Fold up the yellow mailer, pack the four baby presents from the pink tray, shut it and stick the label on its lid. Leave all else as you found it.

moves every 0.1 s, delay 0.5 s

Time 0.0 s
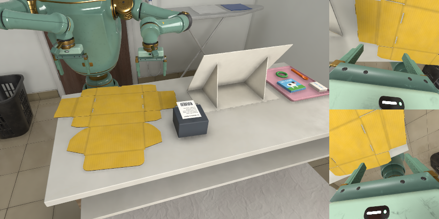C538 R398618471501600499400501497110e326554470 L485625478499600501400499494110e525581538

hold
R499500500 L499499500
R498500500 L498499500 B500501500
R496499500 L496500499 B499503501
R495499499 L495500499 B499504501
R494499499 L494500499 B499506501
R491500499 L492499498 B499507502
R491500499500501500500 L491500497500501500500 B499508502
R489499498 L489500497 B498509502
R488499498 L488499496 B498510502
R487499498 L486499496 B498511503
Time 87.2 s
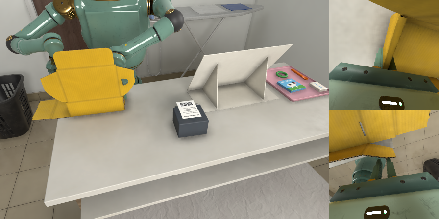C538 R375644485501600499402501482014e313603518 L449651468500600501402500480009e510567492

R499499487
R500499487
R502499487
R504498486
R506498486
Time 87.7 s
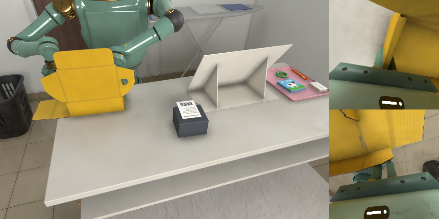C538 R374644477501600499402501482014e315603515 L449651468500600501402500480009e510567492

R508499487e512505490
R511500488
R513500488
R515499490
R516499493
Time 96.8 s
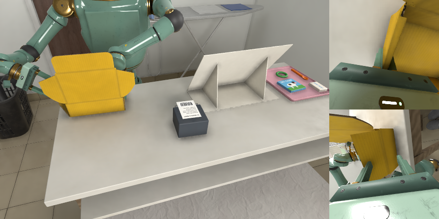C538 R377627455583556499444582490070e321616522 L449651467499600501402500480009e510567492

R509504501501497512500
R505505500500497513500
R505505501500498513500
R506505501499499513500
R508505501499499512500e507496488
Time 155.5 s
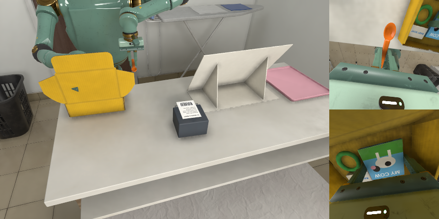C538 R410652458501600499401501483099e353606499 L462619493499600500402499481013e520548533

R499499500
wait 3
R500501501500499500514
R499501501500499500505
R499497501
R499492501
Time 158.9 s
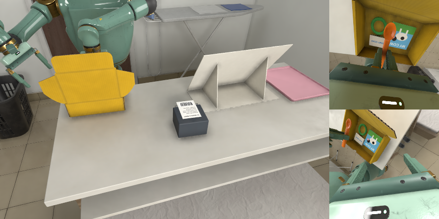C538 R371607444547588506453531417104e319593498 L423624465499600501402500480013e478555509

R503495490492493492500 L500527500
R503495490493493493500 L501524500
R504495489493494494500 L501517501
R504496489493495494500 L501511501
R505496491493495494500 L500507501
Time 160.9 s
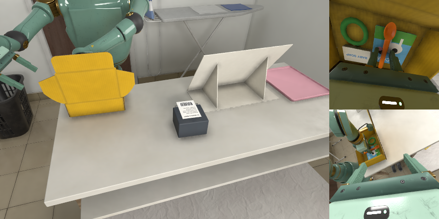C538 R372601428572569508501511401104e331588492 L414649461499600500402499480030e465572508

L517468504500511500500
L522469505500512500500
L525472505500513501500
L527476503500515502500
L528478502499516503500
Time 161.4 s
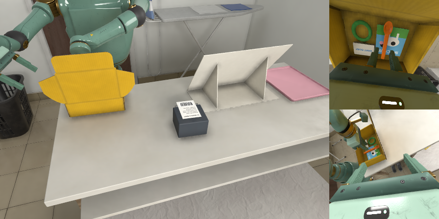C538 R372601428572569508501511401104e331588492 L416634461499600500400499490030e470562508

L530478502499516504500
L531479501499516504500
L532480500498517503500
L532481500498517504500
L531482501498517504500
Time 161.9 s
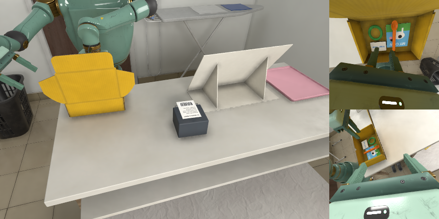C538 R372601428572569508501511401104e331588492 L427620463497600499401497513030e483555510

L529484501498518503500
L526484498498517503500
L525484494497516503500
L524485491496516503500
L522486489496515503500
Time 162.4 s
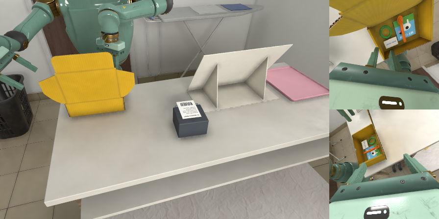C538 R372601428572569508501511401104e331588492 L445609463489599497411491544030e501554517

L518488488497514503500
L515492488497514503500
L511496487497513502500
L508498487497511503500
L505499485498510504500
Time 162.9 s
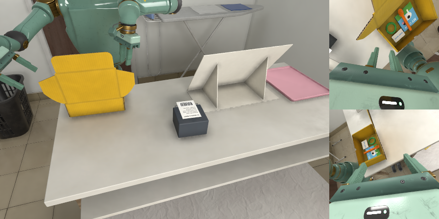C538 R372600428572569508501511401104e331588492 L461599460481598496433489573030e510556523

L504501482498510503500
L503503481498509503500
L503503483498508503500
L502502490499505502500
hold
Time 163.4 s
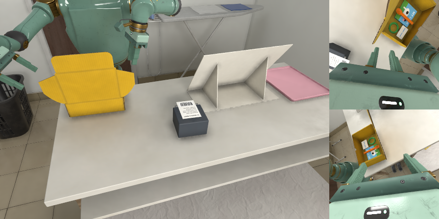C538 R372601428572569508501510401104e331588492 L467596453474597497452490587030e508558521

hold
hold
R504503500500497500494 L498505501500502500494
R508507499500494500500 L496510501500505500500
R512510500500492500494 L495514500500507500500
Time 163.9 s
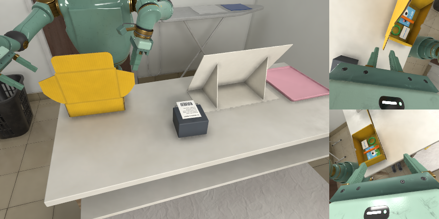C538 R372601428572569508501511401104e331588492 L469598444468595500467489594030e499560515

R514513502500491501500 L494516500499507500500
R515514503500492501494 L493518501499506500500
R515514503500494500500 L493518502500505500500
R514513504500497500494 L493517502
R512512504 L494513502
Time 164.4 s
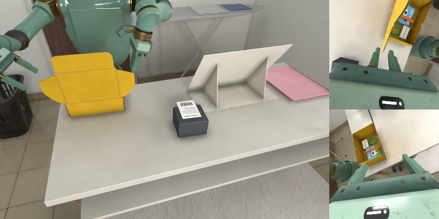C538 R374603428571569512507511401092e335585491 L468601444468595501472489595024e497562514

R507507503499500500494 L497507501
hold
R500499501500500500494 L500499501
R500499500
R500499500500500500494
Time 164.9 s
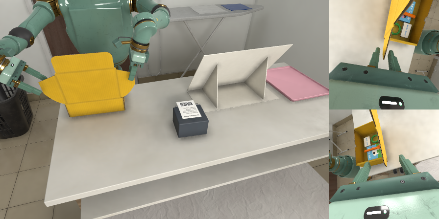C538 R383611429569569521518511402080e341585490 L464611444468595504481489598024e496568514

hold
R500500501500500500494
hold
R500500501500500500494
L499499501
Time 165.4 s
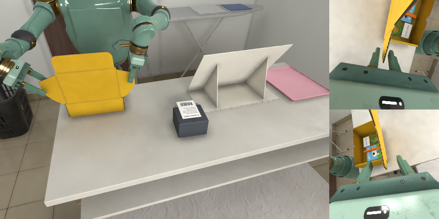C538 R384612429569570521518511402062e342586490 L464612444468595504480490598024e496568514

R500499501500500500494
R500499501
R500499501500500500494
hold
R500499500500500500494
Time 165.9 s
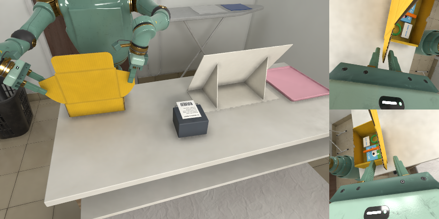C538 R384612430569570521518511402050e342586490 L464612444468595504480490598024e496568514

L500499500500500500492
R500500501500500500492
L500499501500500500493
R499499501500500500492
L500499501500500500497
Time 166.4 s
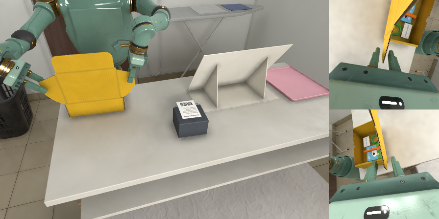C538 R384612430569569521518511402038e342586490 L464612445468595504480490598024e496568514

R500499501500500500493
L500499500500500500497
R500500500500500500497
hold
R500499501499500500497
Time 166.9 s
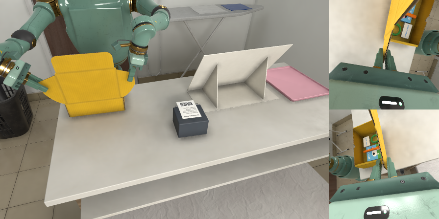C538 R384612430569569521518511402016e341586490 L464612445468595504480489597003e496568514

hold
R500499501500500500500
hold
hold
hold
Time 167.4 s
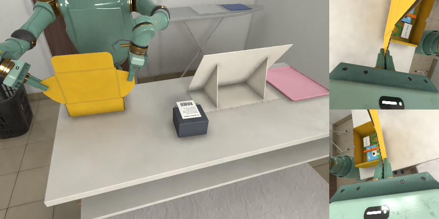C538 R384612430569569521518511402003e342586490 L464612444468595504481489597002e495568514

hold
hold
R500498500
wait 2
R500499501
hold
R500499502500503500500 L500499503500497499500
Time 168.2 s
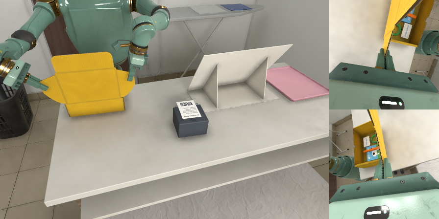C538 R384612430569569521518511402002e342586490 L464612444468595504480489597002e496568514

R500499504500507500500 L500499504500493499500
R499498505500509501500 L499499505500491499500
R499498506500510501500 L498499505500490499500e512496506
R500499506500511501500 L499499505500489499500
R500499506500511500500 L499498505500489499500
R500499506500511500500 L498499505500489499500
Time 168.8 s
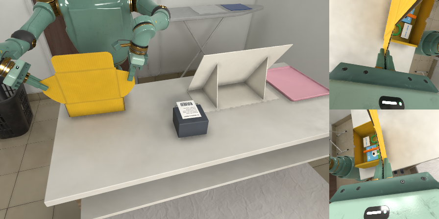C538 R384612430569570518515511402002e340590492 L464611445468595503477490597002e498568515

R500498506500512501500 L498499504501487499500
R501498506500513501500e495517511 L498499505501486499500
R501498506500514501500e497517511 L498498506500486499500
R502498506500515501500 L497498506500485499500
R502499506500515501500 L496498506501485498500
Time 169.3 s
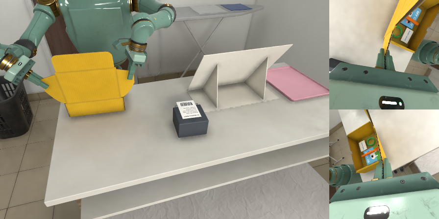C538 R384612433570571505496510401002e334600496 L463611447470595497460490591002e503567517

R502499507500515501500 L495499506501484498500
R503498507500516501500 L495499506501483499500
R504498507500517502500 L495499506501483498500
R504499507500517501500 L495499505501483498500
R504499507500517501500e503509507 L494500505500483498500
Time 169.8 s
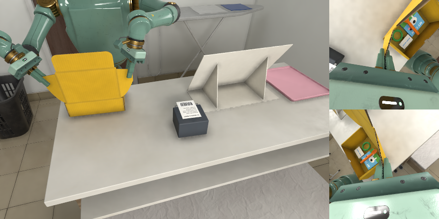C538 R384611436567573484467509406002e330611504 L462611450474596489435491575002e509565521

R504499507500517502500e505508505 L494499504500483498500
R505498506500517502500e505505503 L494499504501483498500
R505499505500516501500e506504502 L494499503501483498500
R505499505500516501500e508503501 L494499502500483498500
R506499505500516502500 L494499502500484498500
